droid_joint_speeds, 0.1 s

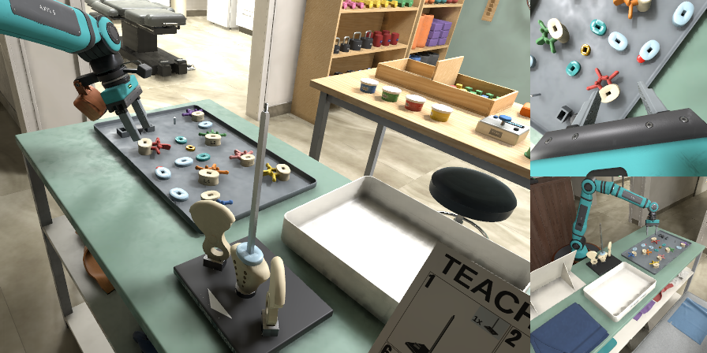R joints -41 14 98 -25 67 -89, 663 415 839, 29 -25 -92, -64 -77 1, 66. Camera 337 -446 1268, 56 65 -52, 79 -60 10

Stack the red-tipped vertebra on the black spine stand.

[0.00, 0.04, 0.04, 0.01, -0.26, -0.38, 0.40]
